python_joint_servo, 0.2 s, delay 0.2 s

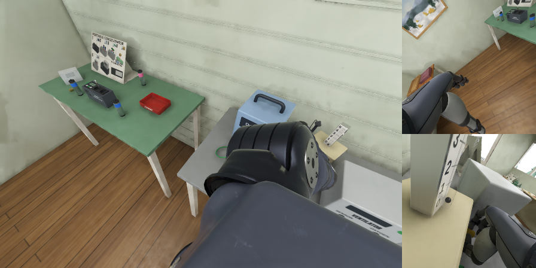R joints -35 33 63 52 7 -98 138, -175 -691 35, -26 -9 -96, -87 46 19, 2, tips 19 34 105, 19 58 108, 6 45 63, -10 43 56, -22 41 51. L joints 71 52 -36 134 70 -114 62, 430 218 468, 0 0 -100, -100 0 0, 96, tips 15 12 123, 21 -106 124, 4 -106 125, -13 -107 122, -28 -104 102. Torso joints 831. Base. Head -58 50. Camera 91 -65 738, 34 -55 -77, -85 -53 0
right.servo_j([-0.619, 0.580, 1.104, 0.904, 0.121, -1.708, 2.408])
right.gripper.move(0.002)
right.move_thumb(0.019, 0.034, 0.105)
right.move_index(0.019, 0.058, 0.108)
right.move_middle(0.006, 0.045, 0.063)
right.move_ring(-0.010, 0.043, 0.056)
right.move_little(-0.022, 0.041, 0.051)
left.servo_j([1.244, 0.910, -0.636, 2.338, 1.215, -1.981, 1.084])
left.gripper.move(0.096)
left.move_thumb(0.015, 0.012, 0.123)
left.move_index(0.021, -0.106, 0.124)
left.move_middle(0.004, -0.106, 0.125)
left.move_ring(-0.013, -0.107, 0.122)
left.move_little(-0.028, -0.104, 0.102)
torso.move(0.831)
base.move(0.000, 0.000, 0.000)
head.move(-1.011, 0.872)

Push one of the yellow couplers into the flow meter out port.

right.servo_j([-0.617, 0.589, 1.105, 0.885, 0.121, -1.698, 2.403])
right.gripper.move(0.000)
right.move_thumb(0.020, 0.042, 0.101)
right.move_index(0.020, 0.049, 0.103)
right.move_little(-0.021, 0.041, 0.051)
left.servo_j([1.246, 0.907, -0.637, 2.339, 1.215, -1.984, 1.087])
head.move(-1.008, 0.871)
